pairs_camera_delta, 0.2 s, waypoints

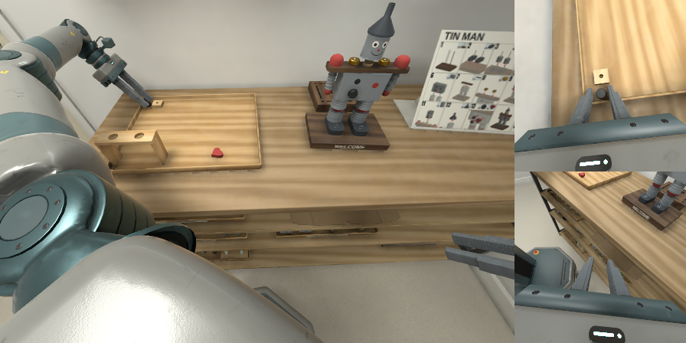R 393 147 395, -49 4 87, 73 -53 43, 33. L -442 -282 805, 50 52 69, 6 78 -63, 36. Base. Head 36 51. Camera 1264, 0 -63 -78

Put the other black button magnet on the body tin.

R: rotation rx=+0.1 ry=-0.1 rz=+0.0 | L: position x=+0 y=+1 z=+0 grip=-21 | base forward=+0 left=+0 turn_left=+0.0
